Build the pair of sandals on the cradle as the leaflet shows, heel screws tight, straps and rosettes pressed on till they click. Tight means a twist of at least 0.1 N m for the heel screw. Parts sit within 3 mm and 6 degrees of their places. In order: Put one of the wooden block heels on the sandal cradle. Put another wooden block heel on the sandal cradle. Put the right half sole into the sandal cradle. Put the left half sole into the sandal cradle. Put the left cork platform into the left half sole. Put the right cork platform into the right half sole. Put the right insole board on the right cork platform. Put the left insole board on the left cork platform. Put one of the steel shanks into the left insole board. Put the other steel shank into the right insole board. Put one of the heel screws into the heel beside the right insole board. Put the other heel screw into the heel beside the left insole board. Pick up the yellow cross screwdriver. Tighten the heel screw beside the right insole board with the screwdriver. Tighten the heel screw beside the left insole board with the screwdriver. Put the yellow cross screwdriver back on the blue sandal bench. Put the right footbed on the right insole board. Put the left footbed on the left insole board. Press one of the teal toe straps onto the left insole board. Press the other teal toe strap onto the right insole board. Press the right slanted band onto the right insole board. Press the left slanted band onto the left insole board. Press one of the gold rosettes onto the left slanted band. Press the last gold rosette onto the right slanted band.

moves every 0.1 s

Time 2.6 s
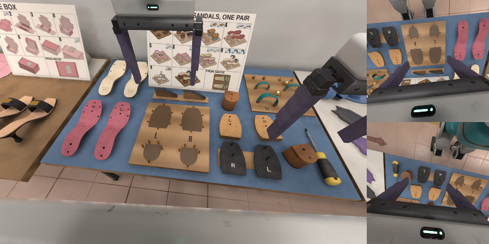C555 R565563290500600497400500505128e624488244 L490565325499600500400499502128e422497296 E503555

R500500500500500500460 L500500500500500500460
R502502501500500500460 L495501499500500500460
R505504501500499500460 L487503498501500500460
R508508502500498500500 L477506496502501500460
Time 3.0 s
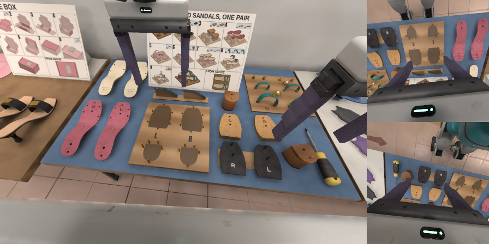C555 R566564290500600497400500504100e625489244 L486566324499600501400499502094e420498295 E503555

R512511504500498500467 L468508494503501500480
R515514505500497500500 L461510493504501500500
R516515506500497500500 L456511493504501500500e457508479
R517516506500497499500 L453512492504501500500
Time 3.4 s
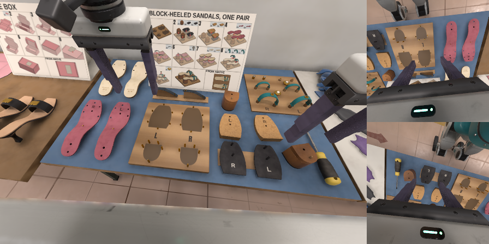C555 R573571293499600497400499499078e629495243 L469570321500600507400500504085e403501288 E503555

R518516506500497499500 L453512491504501500500
R518516506500497499500 L453512491504501500500
R518517506500497500500 L453512491503501500500e461518467
R518517506501496500500 L453512491503501500500
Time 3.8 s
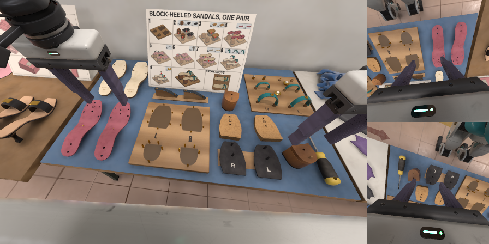C555 R581578296499600497400499494078e633502242 L448576317501599513400501506085e384509274 E503555

R518516506501496499500 L453512491504501500500
R517516506500497499500 L453513491504500501500
R517516507500497499500 L453512492504500501500
R518516507500497500500 L453511493504501501500
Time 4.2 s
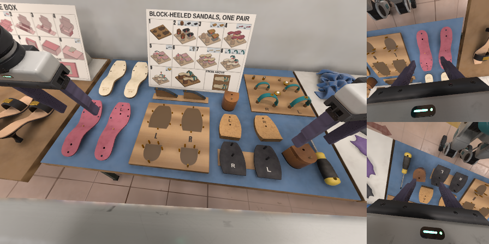C555 R588586299500600497401500489078e636509241 L427582313502598520400500507085e371522256 E503555

R518516506500497500500 L453511493504501500500
R517515505500497499500 L457510493504501500500
R514512505501498499500 L463509493503501501500
R511510504500498500500 L472507495502500501500
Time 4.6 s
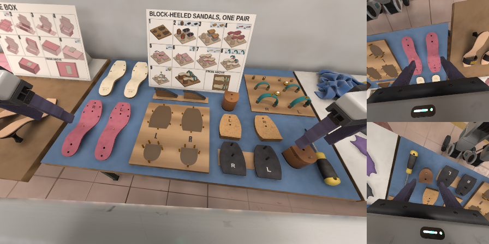C555 R595592301500600497401500485078e638515240 L410586310502597525400500509085e366535237 E503555

R508507503 L480505496
R505504502500499499500 L488503498501500501500e501511491
L495501500
R500500500
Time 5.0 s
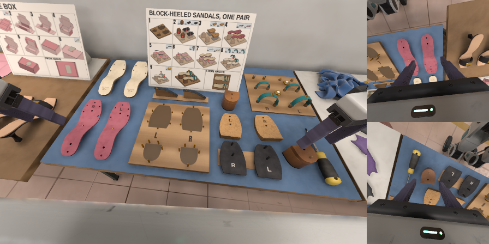C555 R596592302501600497401500484078e638515239 L406586310502596527400500509085e366539232 E503555

hold
hold
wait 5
R500504499
R500509499
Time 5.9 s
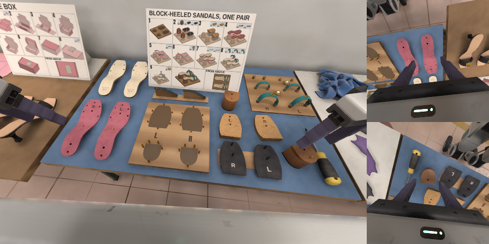C555 R596593302501600497401500484078e638516239 L406586310502596526400499508085e366539232 E503555

R500515500
R500519500
R500522500
R500524500
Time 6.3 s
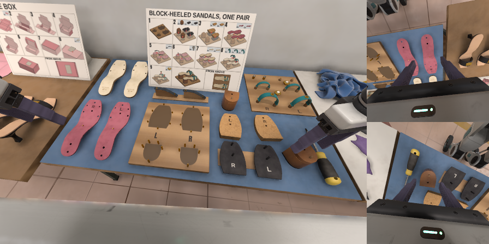C555 R596601302501600497401500484078e638517241 L406586310502596526400499508085e366539232 E503555

R500522500
R500517500
R500513500
R500509500
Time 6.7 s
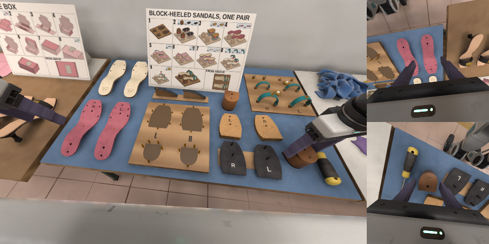C555 R596609301501600497401500484078e638517243 L406586310502596526400499508085e366539232 E503555

R500504500
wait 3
R500500500500500500494
hold
hold
